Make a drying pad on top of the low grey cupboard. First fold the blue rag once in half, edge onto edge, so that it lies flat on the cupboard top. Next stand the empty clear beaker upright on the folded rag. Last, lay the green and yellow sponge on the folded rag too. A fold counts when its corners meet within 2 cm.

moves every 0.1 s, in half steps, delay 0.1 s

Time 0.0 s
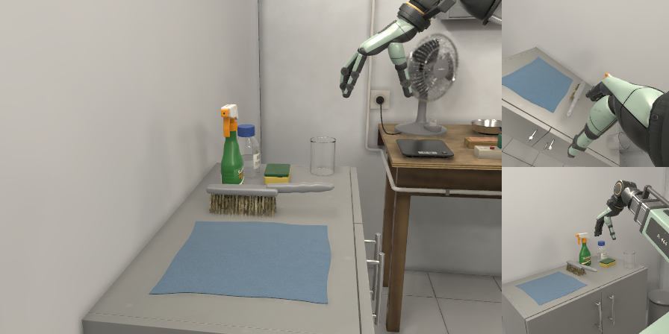C516 R562532482500600500402500519096t515488623i521606624m504606625r487607622e610492469

hold
Rm500498500
Ri498500500m500481499r500489501
Ri496500500m500456485r500458494
Ri495500500m502446462r502437467
Rm502461457r503452448
Ri498500500m502484471r502481459
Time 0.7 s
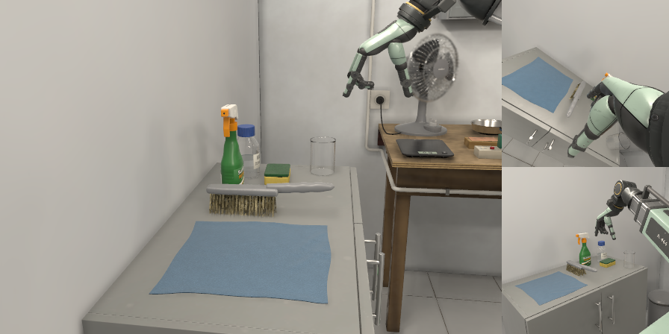C516 R562532482500600500402500519075t515488623i516605624m505551597r489548600e610492469

R499500501r501497481
Rm500499494r500499493
Ri500499500m500500495r500500495
R486504500t500503501i500496501
R466510496t500507501i500494501
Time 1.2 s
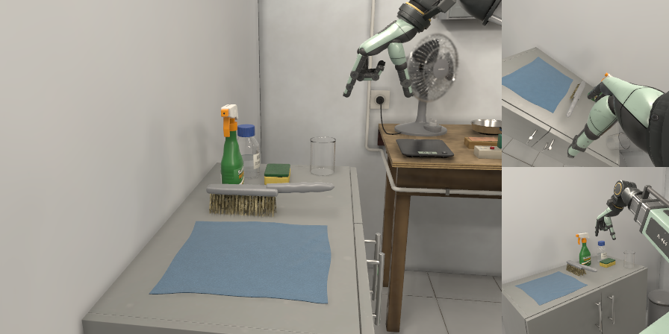C516 R562532482500600500402500519070t515488623i515603624m506543574r490540566e609492469

R435522493500498500500t500510501i500492501
R407532492t500510500i500490500
R387540492500498500500t500510500i500490500
R377542490500498500500t500510500i500490500
R374542490t500511500i500490500
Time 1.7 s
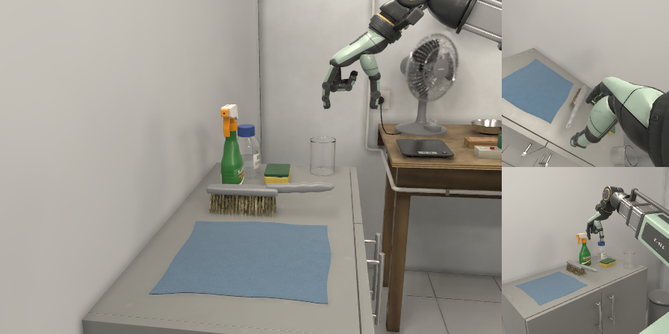C516 R544538480501600500402500518046t515505624i515588625m506543574r490540566e592496469

R373542488t500511500i500490500
R373544488500498500500t500511500i500490500
R373544488500496503500t500510500i500489500
R374544490t500509500i500495500
R374544490t500502500i500496500
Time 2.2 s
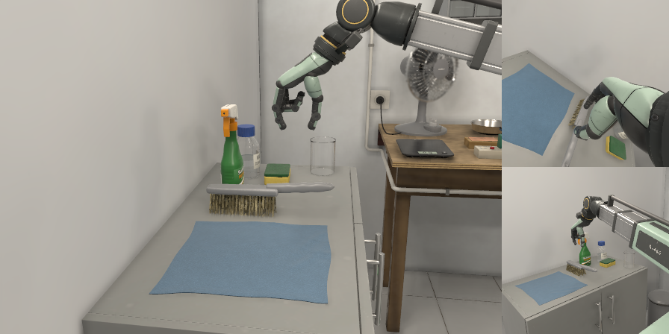C516 R520547478501600500401501516024t515520624i516573625m506543574r490540566e573501469

R377550490500498500500t500502500i500497500
R380556493t500502500
R387564494500498500500t501512498i501489498m500500498r500500498
R398572497t500502500i500499500m500500501r501500500
R411578499500498503500t500505499i500495499m500501500r500500499
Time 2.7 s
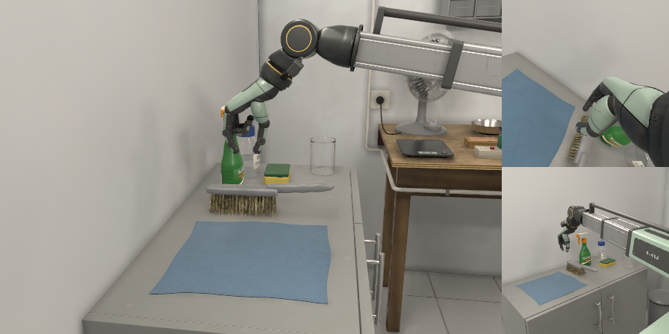C516 R493560476501600500401501515010t516529624i516565624m506543573r490540565e544512469

R424584501t499496501i499505501m500500501r500500501
R436590506
R445594509m500500501
R454588510
R464576509500500500500t500499500
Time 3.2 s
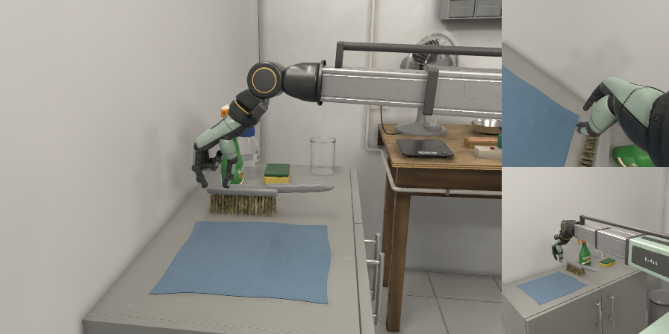C516 R479579477500600500401500514017t515525625i515569625m506543574r490540566e531529470

R477552505
hold
hold
hold
hold
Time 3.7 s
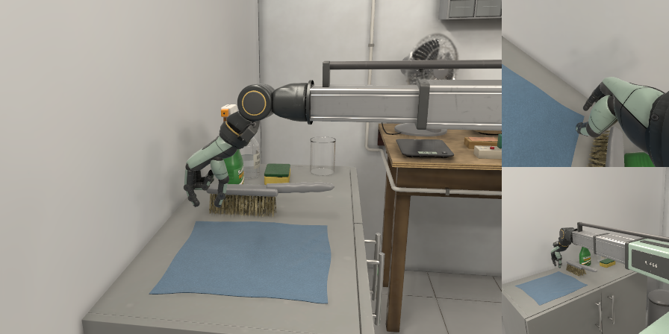C516 R476585478500600500401500514017t515525624i515570625m506544574r490540566e528534471

hold
hold
R500498503
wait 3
R501514501
R503528503
R504544504
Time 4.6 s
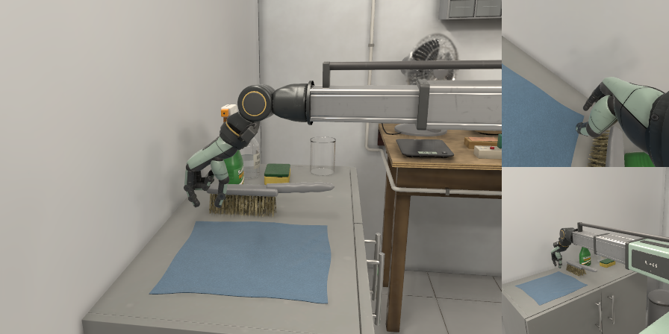C516 R476587478500600500401500514017t515525624i515570625m506544574r490540566e528536471

R503548506
R501544504
R503534503500502500500
R501522501
R501516501
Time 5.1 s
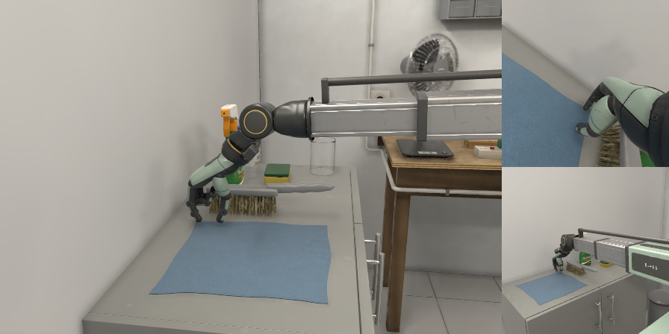C516 R477595479500600500401500515017t515524624i515570625m506544574r490540566e529543472

R500510500
R500506500
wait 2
R500506500i499500500
Rt500502500i499498500
R501508501t500505500i500495500
R504508502
R506508500t500505500i500494500
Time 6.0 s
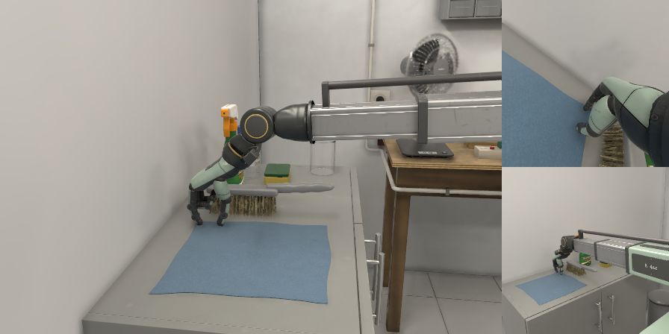C516 R477596479500600500401500515014t515527624i515568626m506543574r490540566e529544472

R507508499t500505500i500494500
R507508499i501493500
R508508500t500505500i501491499
R510508499t500505500i501489499
R510508499t500505500i501490499
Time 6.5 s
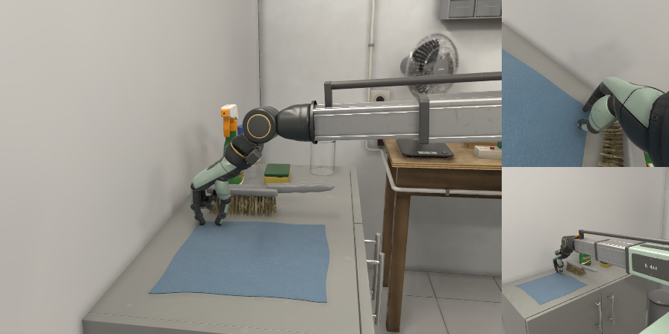C516 R478596479499600500401499515005t515534625i515564626m506543574r490540566e530544471

R508508500t500505500i501491499
R508508500t500505500i501491499
R508508500t500505500i501491499
R508508500t500505500i501492498
Rt500506500i501492498
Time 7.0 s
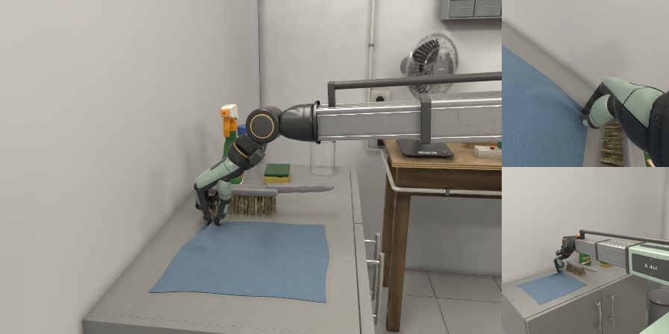C516 R480596478499600500401499515000t515540625i516555627m506544574r490540566e532544471

Rt500505498i501492498
R503506500t501511496i503485495m500500498r500500498
R503504500t502517492i504478491m500500497r500500497
R506490500t502520492i504477491m500500497r500500497
R513474499m500500497r500500497
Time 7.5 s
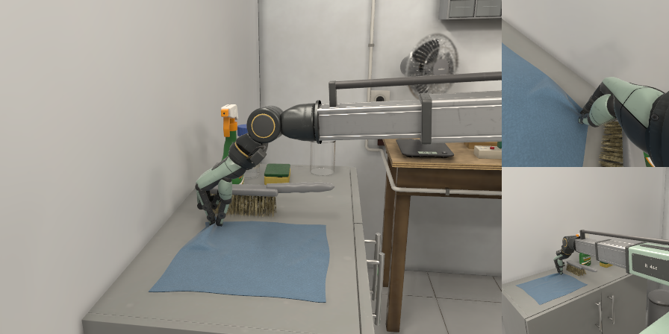C516 R480596478500600500401500515000t516540625i517554626m506544573r490540564e532544471

R533452497m500500497r500500497
R555436494m500500497r500500497
R572426492m500500497r500500497
R582422491m500500497r500501497
R584422489m500500497
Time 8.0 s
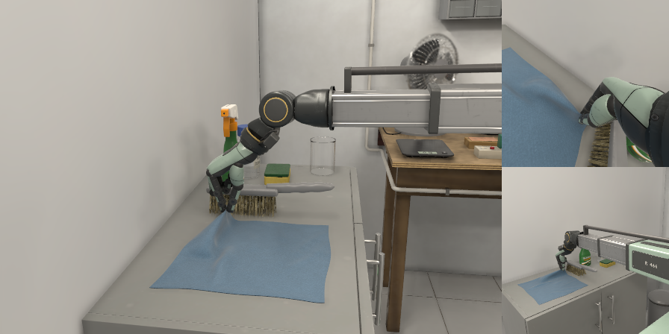C516 R488587477500600500401500515000t515540625i516553626m506544568r490540559e540536470

R584424489m500500497r500501498
R572432492r500501499
R558446494m500501498r500501499
R535466497r500501499
hold
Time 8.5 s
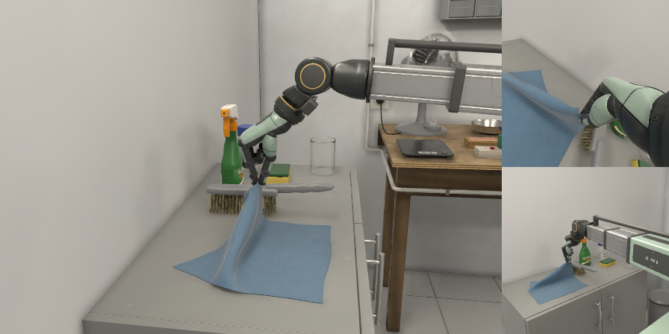C516 R505571475500600500401500515000t515540625i516553626m506544563r490542556e557522467

R506494500
hold
hold
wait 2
R514510500
R530524499500502500500
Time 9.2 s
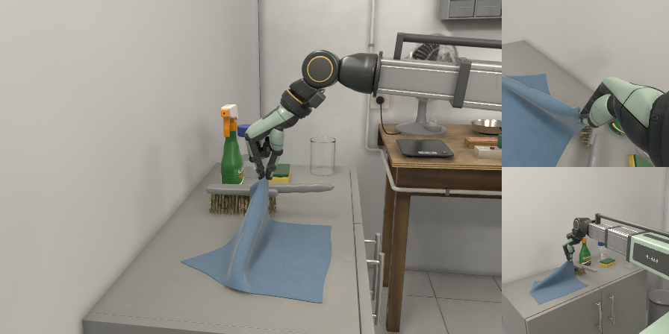C516 R506570475500600500401500515000t515540625i516553626m506545563r490543556e558522467

R551540498500504500500
R564550497500506500500
R571558496500508500500
R572566495500508500500
R565570493500508500500
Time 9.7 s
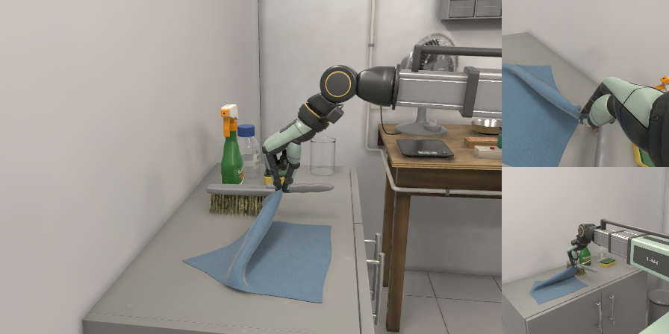C516 R518580475500600500402500518000t515540625i516553626m506545563r490543556e571531465

R557574493500508500500
R544566494
R533554494500504500500
R518532496
hold
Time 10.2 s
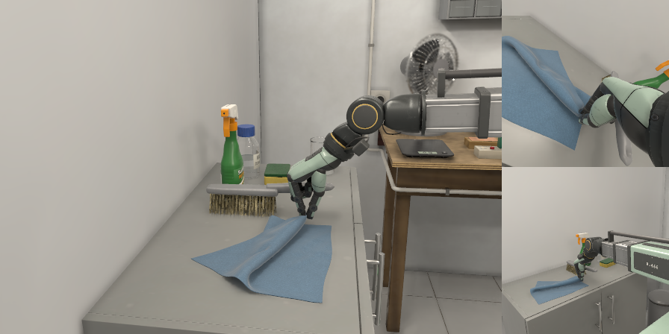C516 R528592473500600500403500523000t515540625i516553626m506545563r490543556e579540463

hold
hold
Rt502520492i504479491
Rt501513495i502486495m500500502r500500502
Rt500499498i500500498m500499507r500498506
Rt500490499i498512500m500499507r500498508
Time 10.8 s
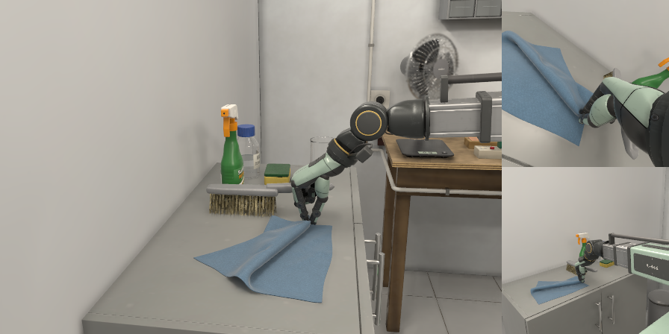C516 R529594473500600500403500523000t515540625i516554626m506545564r490542557e580542462

Rt500489500i499511499m500500506
Rt500490501m500501503r500500505
Rt500496501m500500502
Rt500499500i500501500m500500502
R500496500t500499500i500501500
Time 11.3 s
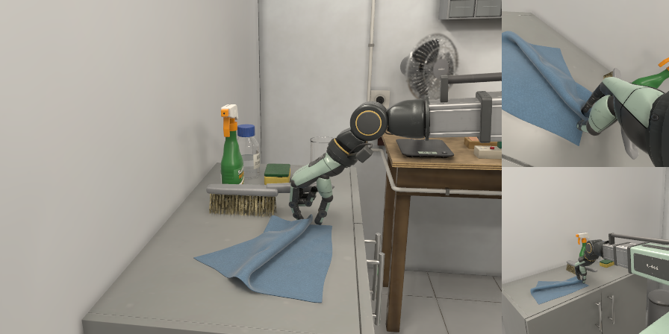C516 R529594473500600500403500523011t515529625i515565625m506544572r490541566e580542462

R500480500t500496499i500504500
R497460500500502500500t500496500i500504500m500499501
R485440493500506500500t500497500
R467434479500510500500
R440448460500518500500
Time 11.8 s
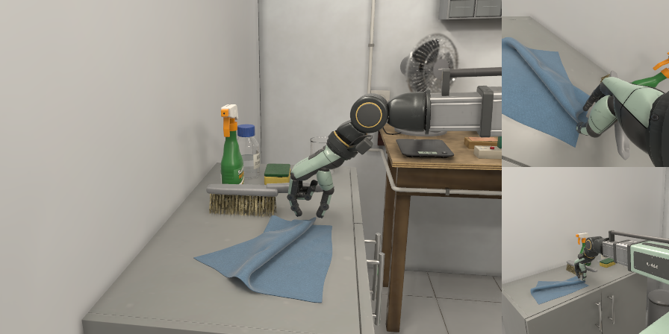C516 R528588472500600500403500525016t515525624i516568625m506543574r490541566e578535461

R418472446499526499500
R403490433499532499500
R397498430500534500500
R396498428501534501500
R397502430501534501500
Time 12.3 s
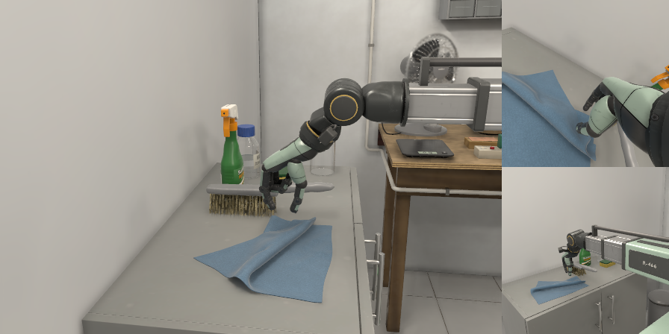C516 R510583460500600500410500543016t515525624i516569625m506543574r490541566e559532446

R398508431500534500500
R403516435500532500500
R410524440500530500500
R416532444500528500500
R433532453500524500500
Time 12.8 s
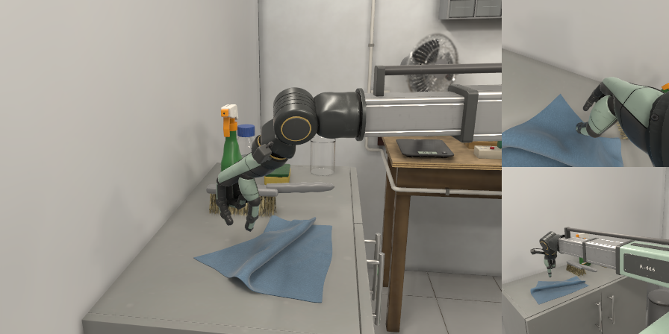C516 R490586446500600500423500563016t515525624i516569625m506543574r490541566e536535430

R447528465500520500500
R469518479
hold
hold
hold
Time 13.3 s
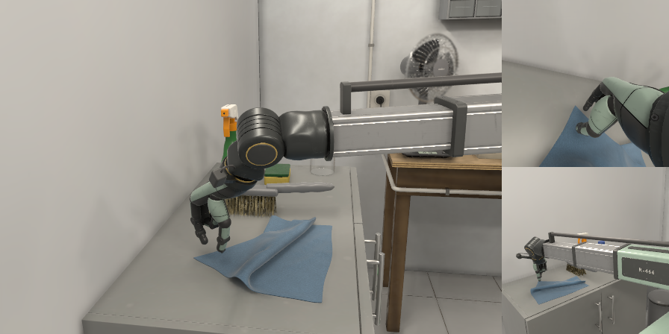C516 R481590441501600500430500571016t515525624i516569625m506543574r490541566e528539424

R500498500
hold
R500506500
R500522500
R500532500
R499532501
R499524501
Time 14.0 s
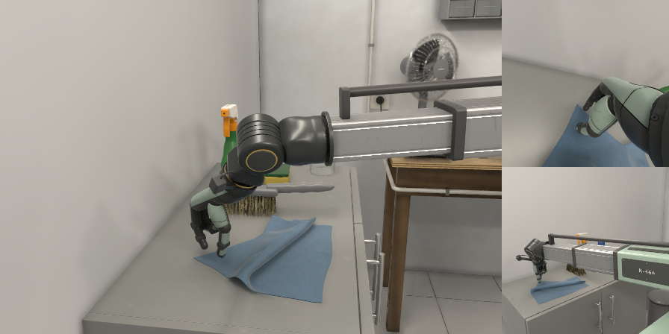C516 R481594440501600500430500571016t515525624i516569625m506543574r490541566e528542424

R499520501
R500514500
hold
Rt500504500i499498500
R501508499500500500500t500505500i499497500
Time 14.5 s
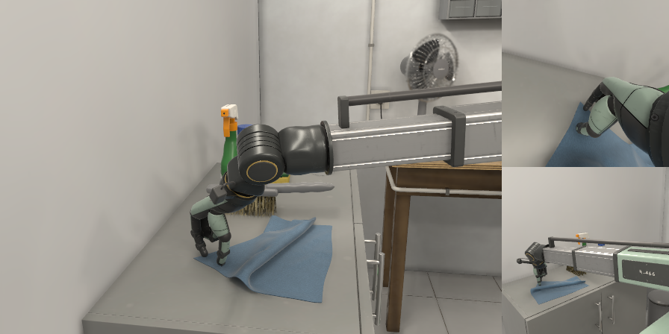C516 R481597440500600500430500571016t515525624i515569625m506543574r490541566e528544424

R503508497i500496500
R506508497t500505500i500496500
R504508496t501504500i501496500
R504508496t500504500i500496500
R504508496t500504500i500496500
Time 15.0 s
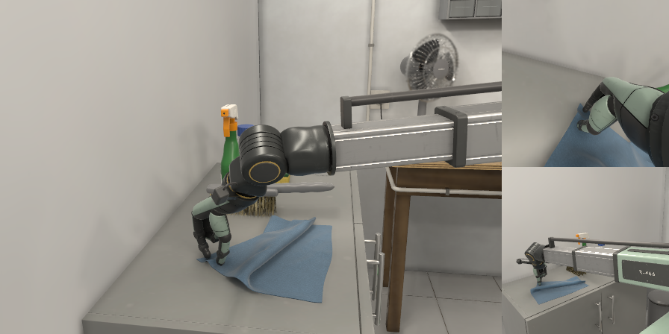C516 R482596439500600500430500571007t514531624i515564625m506543574r490541566e529544423

R504508496t500504500i500496500
R506508497t501504500i501496500
R506508497t501504500i501496500
R506508497t501504500i501496500
R506508494t500504500i500496500
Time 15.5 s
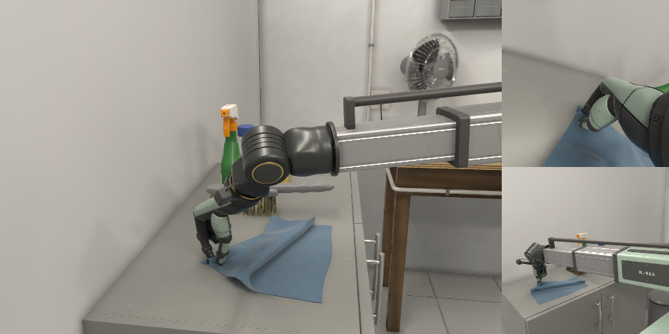C516 R483596439500600500430500571000t515536624i516559625m506543574r490541566e529544423

Rt500504500i500496500
Rt500505500i500495500
Rt500505500
Rt500506500i500500499
R503500500t500506499i500500499
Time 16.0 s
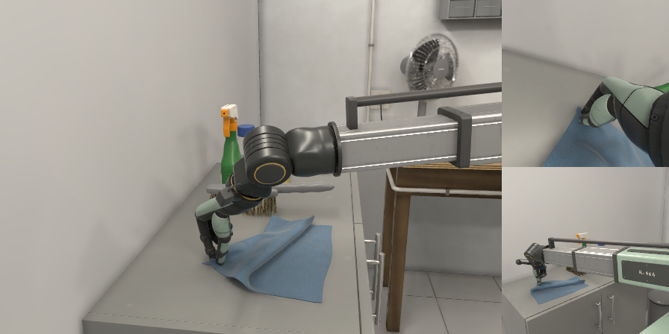C516 R483596438500600500430499571000t515541625i516556626m506543574r490541566e530544422

R504488499t501505498i501492498r500500499
R511472495500494500500t502511495i503484496m500500497r500500497
R524456485500488500500t502517492i504479492
R540444476500480500500t502520492i503480492m500500497r500500497
R552436467500476500500m500500497r500500497
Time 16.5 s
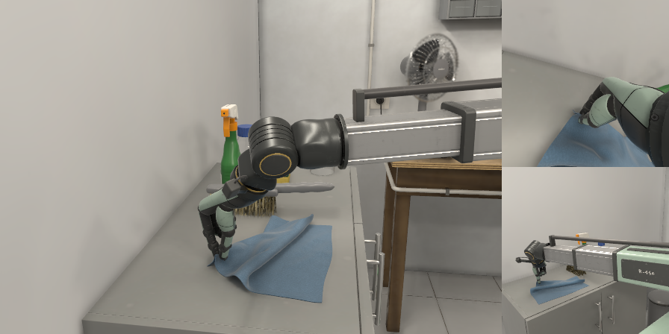C516 R486592436500600500427500568000t516540625i519554626m506543572r490541564e532541421

R557434465500472500500m500500497r500500497
R559432463500472500500m500500497r500500497
R553438466499474499500m500500497r500500497
R545450471499480499500m500500497
R532466481499486499500t503518493m500500497r500501497
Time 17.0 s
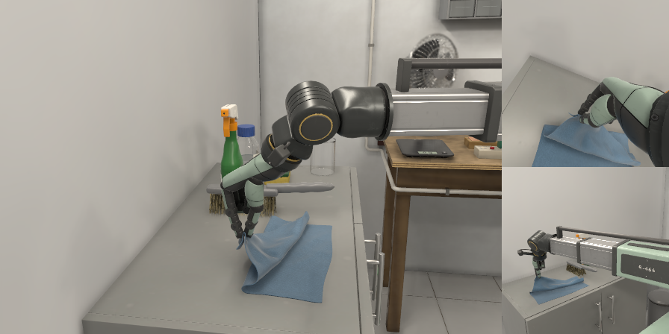C516 R497578429500600500415500553000t513542624i522552626m506543567r490541559e546530419

R519480491m500500497
Rm500501498
Rr499501499
R499500501m500501499
hold
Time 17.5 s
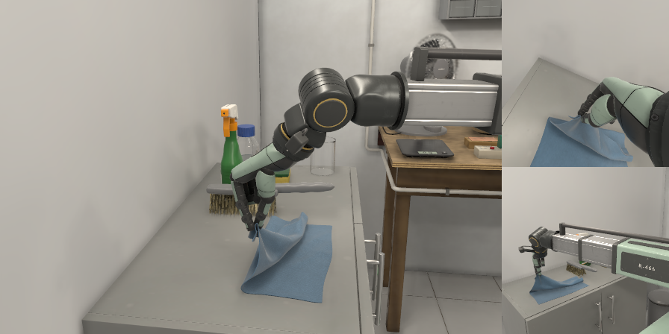C516 R500575427500600500413500549000t510545623i522551626m506545563r489543556e551526418

Rr500501500
hold
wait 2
R519504491500494500500
R540512478500486500500
R560530465500478500500
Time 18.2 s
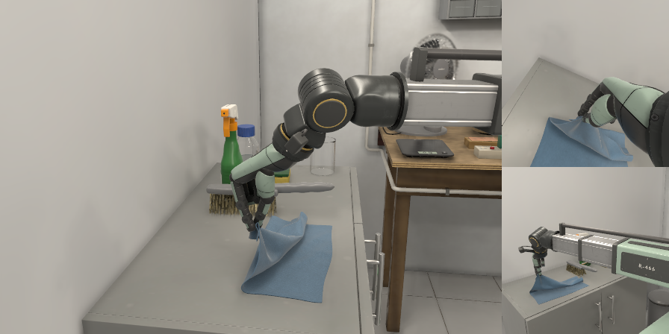C516 R502576426500600500412500548000t509546623i522550625m506545563r489543556e554526418

R566548456499472501500
R556568452499470501500
R544580453500470500500
R529576461500474500500i498488494
R521564469500478500500t507507497i499494497
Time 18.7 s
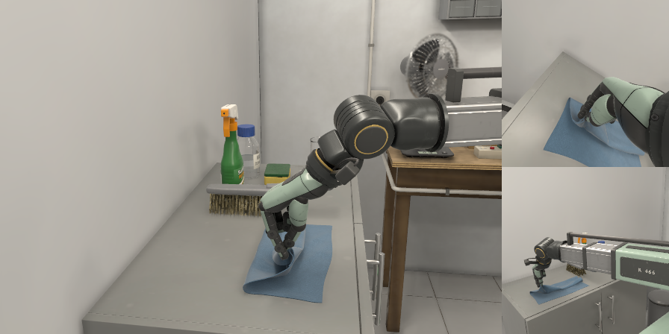C516 R512586418500600500405500532000t510552620i521542622m506545562r489543556e565535415

R512540480
R506520492
hold
hold
hold
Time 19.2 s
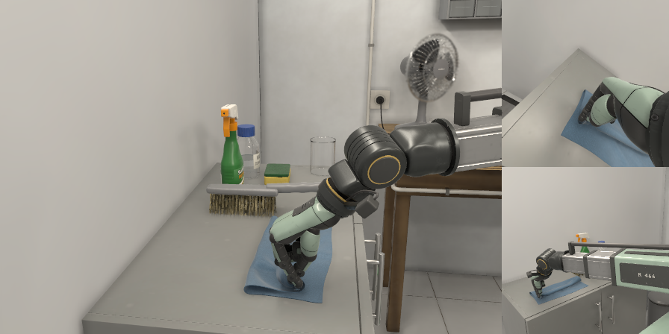C516 R515595413500600500403500522000t509552620i519540621m506545562r489543556e568542414

hold
Rt507505498i500498498m500500501
Rt507495502i499507502m500501503r500498504
Rt506483504i497519505m500497507r501498507
Rt505478504i497522505m500498510r501497509
Ri497523505
Rt507484504i497519504m500500502
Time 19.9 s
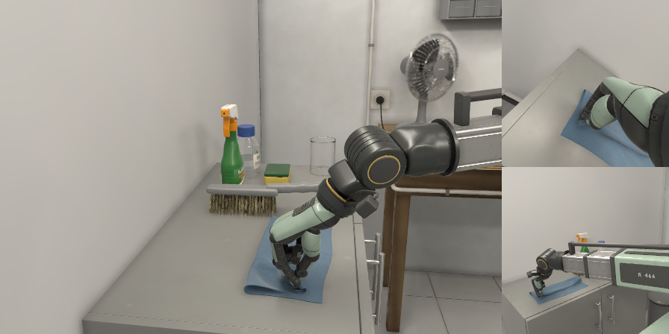C516 R515595413500600500403500523000t508544621i518547622m506543569r490541563e568542414

Rt503495501i499506501m500500502
hold
R500488500t500499500i499501500
R500464500t500499500i500501500
R495446513499500499500t500504500i500496500
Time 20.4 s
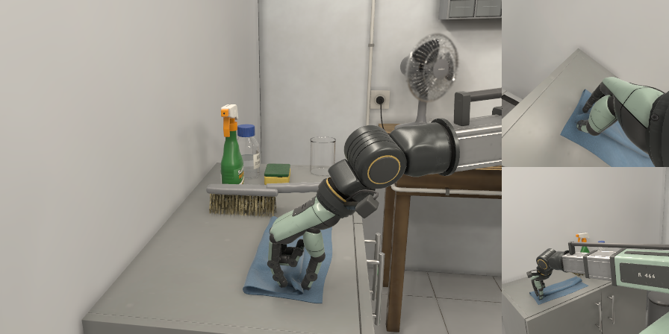C516 R515594413500600500403500523010t515529624i515565626m506543574r490540566e568542414

R489438538499500496500t501507499i501493499
R480448569t500501500i500498500
R475470593499500493500t499500500i500499500
R472490604497500491500t500505498i501494498m500500499r500501499
R473506603497500491500t500500501i500499500m499500500r500501500
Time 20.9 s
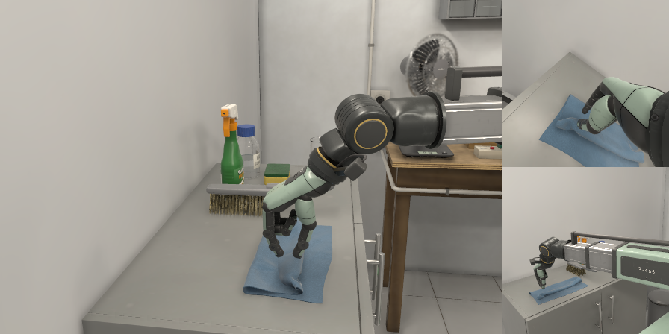C516 R512584424503600500403503522005t515532624i516561625m506543574r490540566e563533425

R475514593499500493500t500499501i500502501
R478518579500500494500m500500501
R483518560499500496500
R491512537
hold
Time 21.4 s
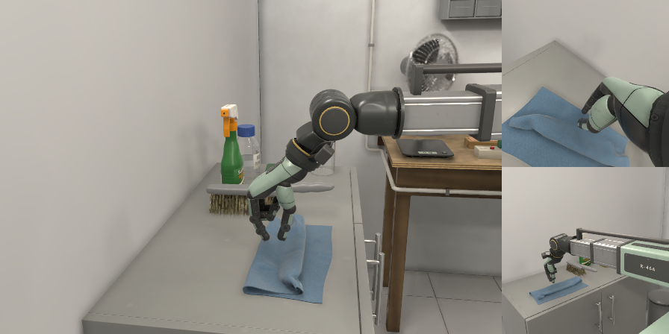C516 R508587441508600498403508522005t515533625i516561626m506543574r490541566e556534439

hold
hold
R497514500t500503500i500497500
R494530500t500507500i500494500
R493540501i500493500
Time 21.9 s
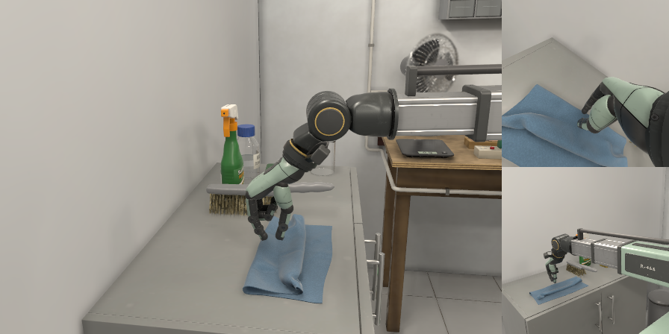C516 R507589442508600498403508522002t515534625i516559626m506543574r490541566e556536439

R493540501t500506499i501493499
R496534501t500503499i501496499
R497524500t500504499i501495499m500500499
R501514499t500502499i500498499
R504506499t500500499i500500499
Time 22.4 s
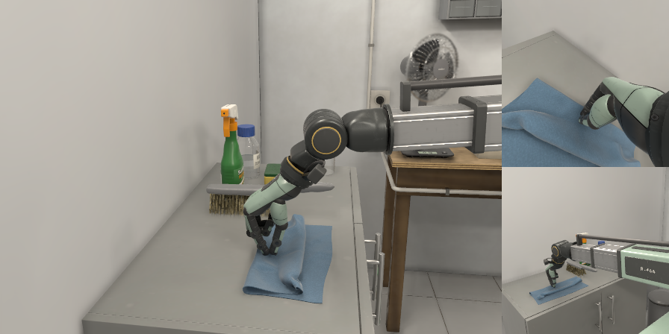C516 R506596442508600498403508522000t515540624i517553626m506543574r490541566e555541439

R507502499t500495500i499507500m500500501
R508500500t500501500i499503500
R508500500t500499500i499507499
R508500500t500501500i499506499
R509500497501500501500t500497500i499510498
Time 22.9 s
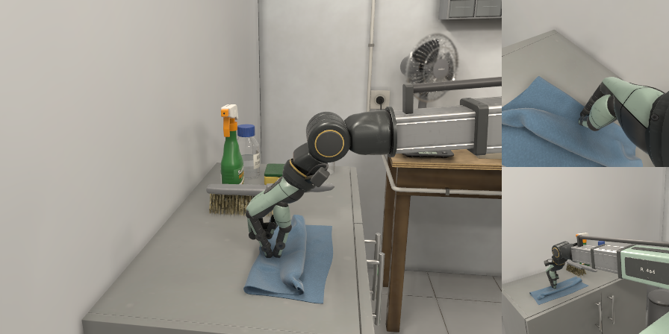C516 R508596442507600498403508522000t515538624i516552626m506543575r490541566e556542439

R509500497t500499500
R509500497501500504500t500495500i499510499
R508500500t500495500i499505501
R508498500t500492500i499504502
R507498499501500501500t500492500i499503502
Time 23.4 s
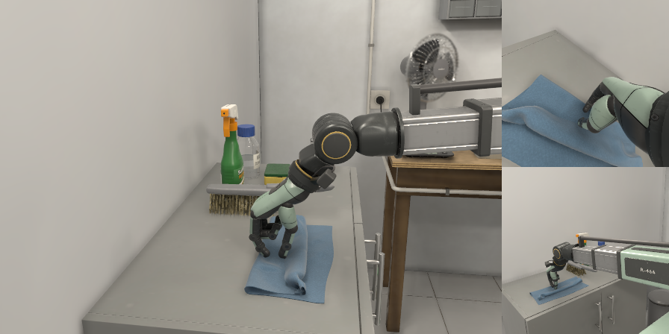C516 R509596441506600499403506522005t515534624i515564624m506543575r490541566e559542438

R507500499501500501500t501492500i500507501
R507502499t500498500i500503501
R507502499t500497500i500506500
R507502499500500503500
R507502499t500495500i500508500
